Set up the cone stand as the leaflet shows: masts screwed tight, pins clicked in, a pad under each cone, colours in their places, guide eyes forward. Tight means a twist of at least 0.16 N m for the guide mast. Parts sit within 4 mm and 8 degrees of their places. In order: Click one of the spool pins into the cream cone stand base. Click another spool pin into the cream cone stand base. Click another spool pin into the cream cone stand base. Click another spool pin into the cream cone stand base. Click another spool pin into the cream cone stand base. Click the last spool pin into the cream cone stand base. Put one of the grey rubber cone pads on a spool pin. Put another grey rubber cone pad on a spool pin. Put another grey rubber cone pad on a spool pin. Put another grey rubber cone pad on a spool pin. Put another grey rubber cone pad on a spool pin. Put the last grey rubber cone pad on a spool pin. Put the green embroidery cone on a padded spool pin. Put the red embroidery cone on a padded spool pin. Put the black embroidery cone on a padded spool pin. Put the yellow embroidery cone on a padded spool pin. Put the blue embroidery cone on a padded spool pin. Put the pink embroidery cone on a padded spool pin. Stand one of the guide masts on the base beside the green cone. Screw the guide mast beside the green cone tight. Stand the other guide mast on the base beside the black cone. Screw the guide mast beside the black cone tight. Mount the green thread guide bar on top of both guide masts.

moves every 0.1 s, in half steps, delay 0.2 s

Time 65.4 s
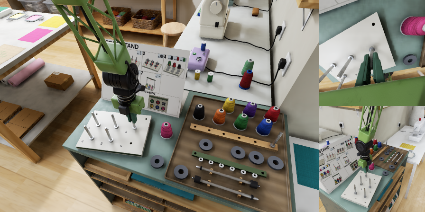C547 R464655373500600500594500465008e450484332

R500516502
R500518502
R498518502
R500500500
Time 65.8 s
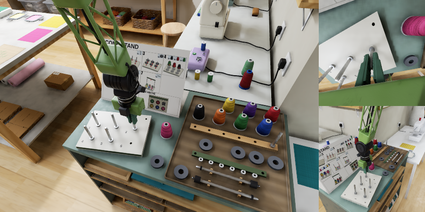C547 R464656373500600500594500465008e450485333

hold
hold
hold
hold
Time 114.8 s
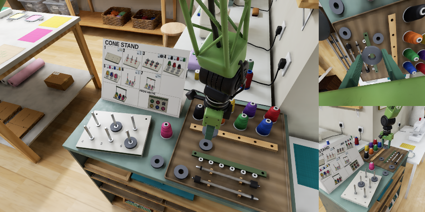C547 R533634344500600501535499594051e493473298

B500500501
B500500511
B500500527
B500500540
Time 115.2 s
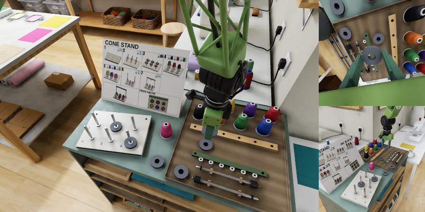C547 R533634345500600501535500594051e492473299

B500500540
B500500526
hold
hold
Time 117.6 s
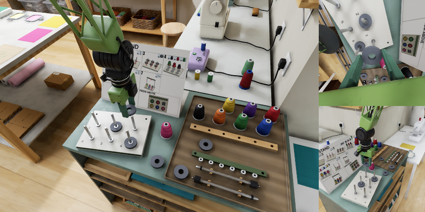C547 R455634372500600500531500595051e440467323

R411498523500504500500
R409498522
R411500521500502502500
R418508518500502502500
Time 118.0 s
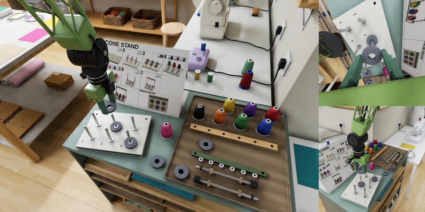C547 R436634377500600500533500594051e426467326

R430520517500504500500
R459548511
R483576504
R498588500
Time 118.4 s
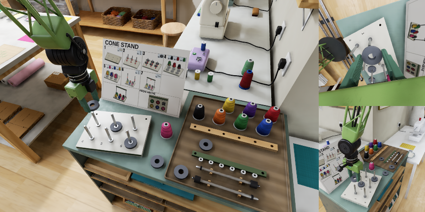C547 R422637381500600500535500594051e416471331

R498584500
R498570500
R500560500
R500542498
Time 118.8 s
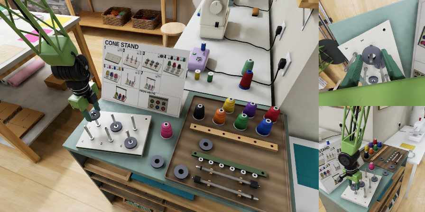C547 R421656381500600500535501594051e417484340

R501528496
R500514498
hold
R500500500
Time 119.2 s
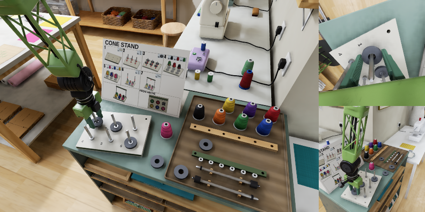C547 R421663380500600500535500594051e417490344

hold
hold
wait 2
R500502498
R500504498
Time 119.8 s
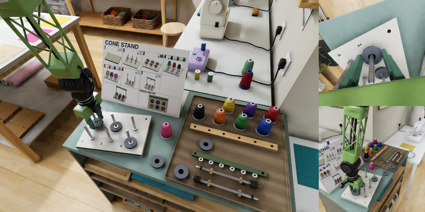C547 R421663380500600500535500594051e417490344

R500506500
R500506500
R500506500
R500500500
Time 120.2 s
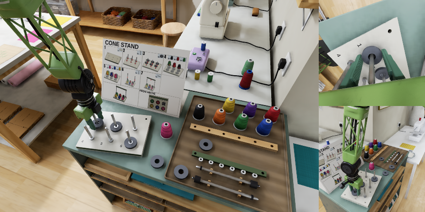C547 R421664380500600500535500594051e417491344

hold
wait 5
R500500498
R500498498
hold
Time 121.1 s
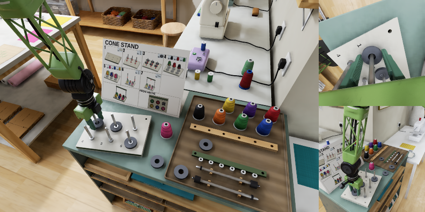C547 R421664380500600500535500594051e418491344

hold
R500502500
R500506500
R500506500
R500506500
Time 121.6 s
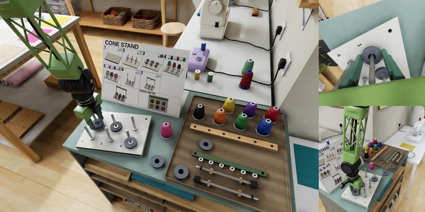C547 R421664380500600500535500594051e418491344

R500506500
R500508500
R500508500
R500506500
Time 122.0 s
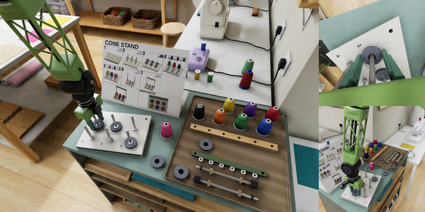C547 R421665380500600500535500594051e418492345

R500506500
R500508500
R500500500
hold
hold
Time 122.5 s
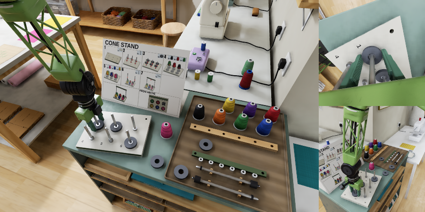C547 R421666380500600499535501594051e418492345

hold
hold
hold
R500500500500500500514
R500500500500500500510
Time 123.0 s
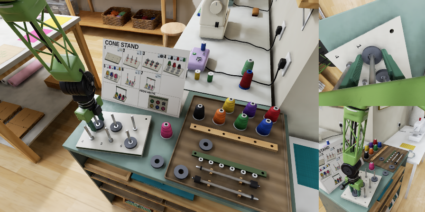C547 R421666380500600500535500594051e418492345

hold
hold
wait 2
R500488500
R500476500
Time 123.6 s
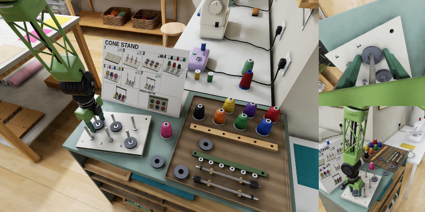C547 R421666380500600500535500594061e418492345

R500458500
R498446500
R498428500
R500418498
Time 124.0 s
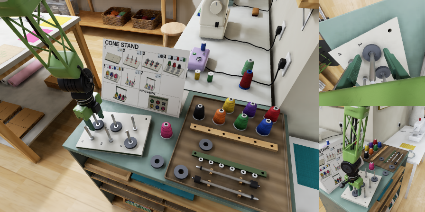C547 R421660380500600500535500594061e417486341

R502412498
R509418498500498500500
R530442495500494500500
R558470489500488500500
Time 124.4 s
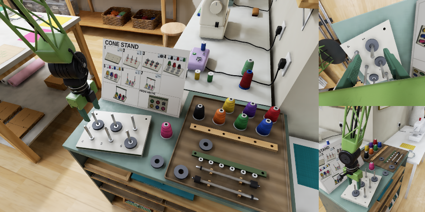C547 R422640379500600500534500594061e417471332

R582492484500484500500
R590500482500482500504
R593504480498482500500
R591506478498482500500
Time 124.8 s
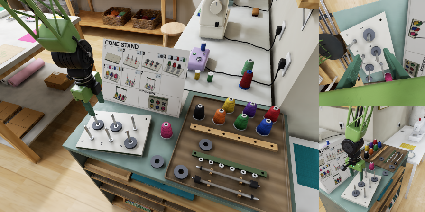C547 R437636376500600500524500597061e428468327

R592506476500482500497
R593504478500482500500
R593504478500482500500
R593502478500482500500
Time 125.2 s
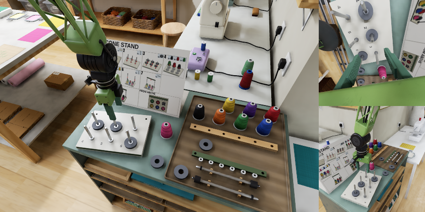C547 R454637372499600500512500599062e442469324

R593500478500482500500
R591502478500482498500
R589502477500482498500
R591500478500484500504
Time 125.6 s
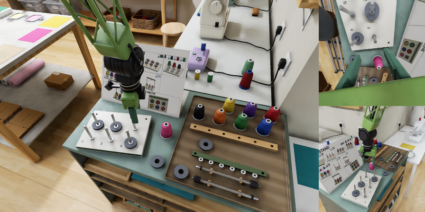C547 R476638367499600500497500600062e456471320

R593500478500484500500
R593504480500482500500
R593504480500482498497
R593504478500482498500
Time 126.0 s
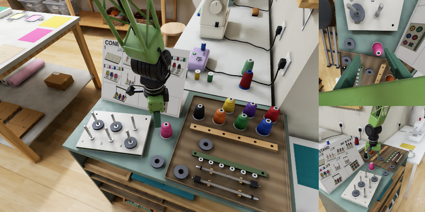C547 R494638362499600500486500599066e470473315

R593504478500482500500
R593504478500482500500
R593502480500482498500
R589504479500482498500
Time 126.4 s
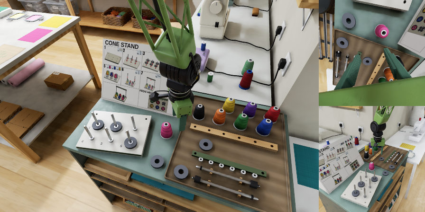C547 R513639358499600500473500596063e483476309

R582512482500484500500
R572526482500486500500
R543550489
R519572496
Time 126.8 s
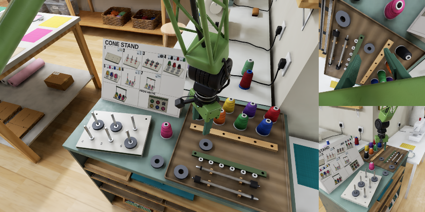C547 R532641354499600500461500592063e494481305

R504588501
R502586498
R500574498
R500562502
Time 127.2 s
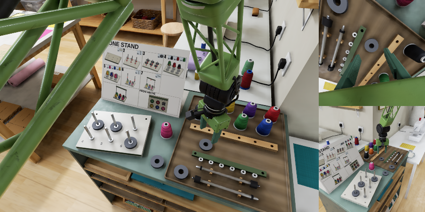C547 R536659352500600500459500591063e500494310

R500548502
R500532500
R498518498
hold
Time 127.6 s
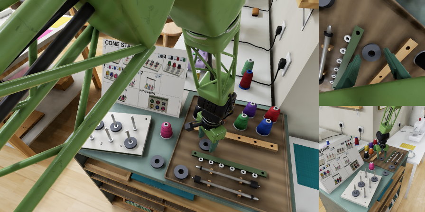C547 R536669353500600500459500591063e503503313

hold
hold
R500500502500498500496
R498500502500498500477
R498500502500500500500
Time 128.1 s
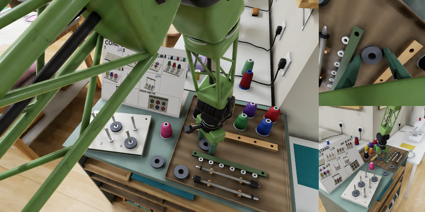C547 R536670352500600500459500591063e503503313

hold
hold
hold
hold
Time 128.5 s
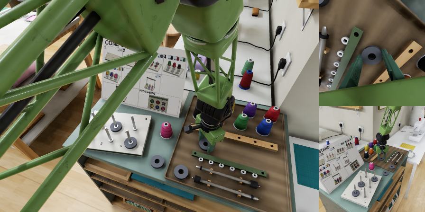C547 R536670353500600500458500591050e503503314

R500490500
R500478500
R498462500
R500450500
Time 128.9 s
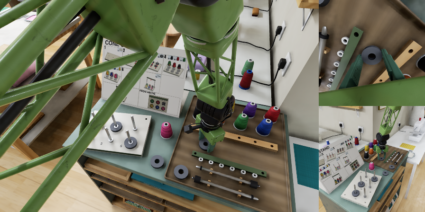C547 R536669353500600500458500591050e502501313

R500438500
R502426500
R500418498
R500412498
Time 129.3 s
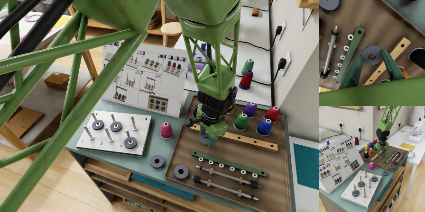C547 R536655353500600500458500591050e499491309

R490418498
R475434501
R446460504
R422480509
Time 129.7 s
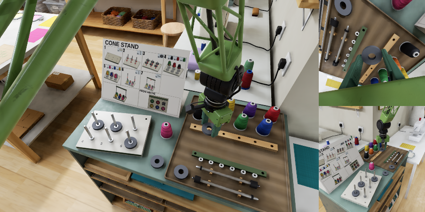C547 R534640352500600500458500591050e493479304

R410494508
R408496508
R408498508
R408498508
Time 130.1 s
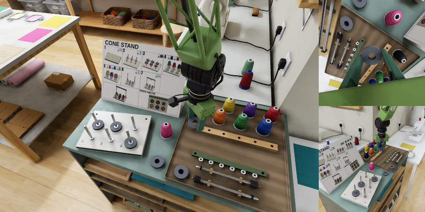C547 R518636354500600500458500591050e482472307

R410498508
R410498508
R408500508
R409498510
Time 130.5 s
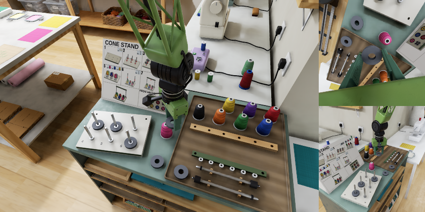C547 R499635355500600500458500591050e470469311

R412498507
R413498505
R412498507
R410496506
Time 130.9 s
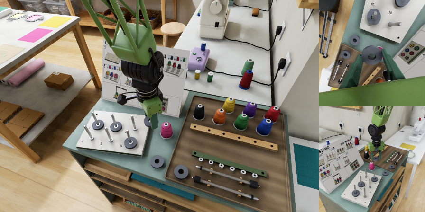C547 R479635357500600500458500591050e458466315

R410496508
R408498508
R408498508
R410500508
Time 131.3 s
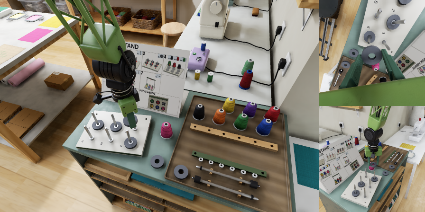C547 R460634359500600500458500591050e444463319

R408500508
R406498509
R406496509
R410498508
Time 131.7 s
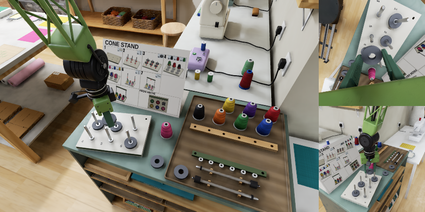C547 R440634360500600500458500591050e429462322

R418510508
R431524507
R458552503
R484576500
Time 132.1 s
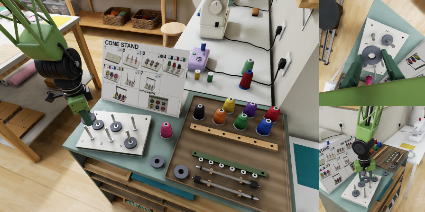C547 R420636362500600500458500591050e416463325

R496586499
R498580500
R500568500
R502558500
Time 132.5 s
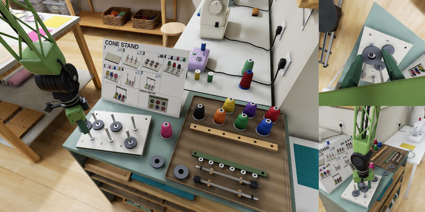C547 R418651362500600500458500591050e416477336

R502542500
R502528500
R500514500
R500506498
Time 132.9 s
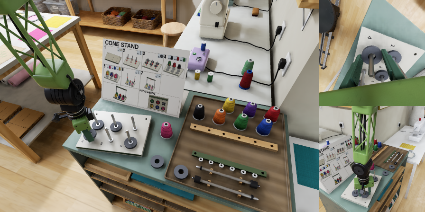C547 R418662362500600500458500591050e417485341

hold
hold
hold
hold
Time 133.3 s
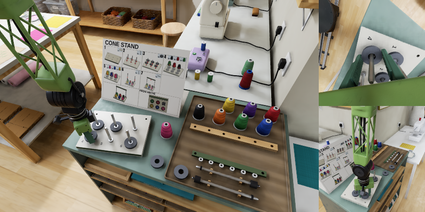C547 R418663362500600500458500591050e417486342

R498500500
R498502500
hold
R500504500
R500506500
R500508500
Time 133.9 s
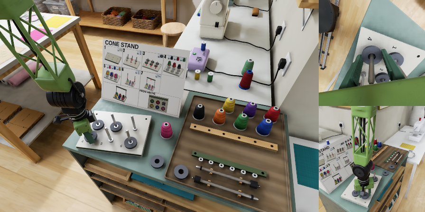C547 R418664362500600500458500591050e417486342

R500508500
R500506500
R500506500
R500506500
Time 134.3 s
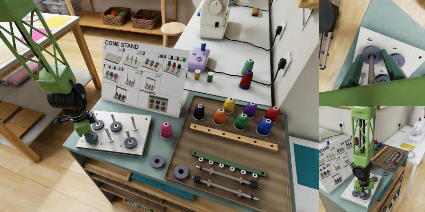C547 R418665362500600500458500591050e417488343

R500506500
R500506500
R502508500
R500500500
